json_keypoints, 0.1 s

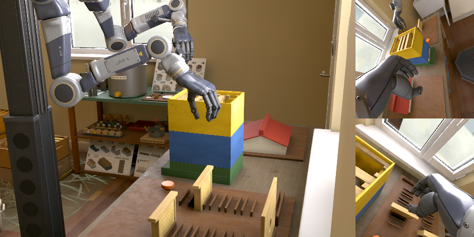R 519 -200 265, 6 5 -100, 97 -25 5, 28, tips 15 26 125, 21 69 125, 4 69 126, -13 69 122, -28 71 109. L 401 314 349, 0 -1 -100, -23 97 -1, 33, tips 15 -23 125, 21 -71 125, 4 -71 125, -12 -71 121, -27 -73 109. Base. Camera 557 -1384 605, -9 95 -28, 100 9 -2
{"right": {"points": [511.5, -205.9, 384.9, 495.7, -193.6, 264.2, 542.3, -205.6, 266.4], "thumb": [14.7, 25.6, 124.6], "index": [21.0, 68.8, 125.2], "middle": [4.2, 68.7, 125.8], "ring": [-12.5, 69.1, 121.7], "little": [-27.8, 70.8, 109.3]}, "left": {"points": [400.8, 315.0, 468.6, 395.2, 340.0, 348.5, 407.3, 288.6, 348.8], "thumb": [14.9, -23.1, 124.7], "index": [21.0, -70.7, 125.4], "middle": [3.9, -71.2, 125.5], "ring": [-12.2, -71.4, 121.4], "little": [-27.3, -72.9, 109.4]}, "base": [0.0, 0.0, 0.000]}

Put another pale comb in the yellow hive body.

{"right": {"points": [514.5, -225.4, 348.2, 499.1, -213.4, 227.4, 545.6, -225.4, 229.8], "thumb": [14.8, 25.4, 124.6], "little": [-27.0, 71.5, 109.3]}, "left": {"points": [400.7, 315.1, 468.7, 395.1, 340.0, 348.5, 407.1, 288.8, 348.8], "thumb": [15.0, -23.1, 124.8], "index": [20.9, -70.8, 124.7], "middle": [3.9, -71.3, 125.5], "ring": [-12.2, -71.5, 121.4], "little": [-27.4, -73.0, 109.4]}, "base": [0.0, 0.1, 0.000]}
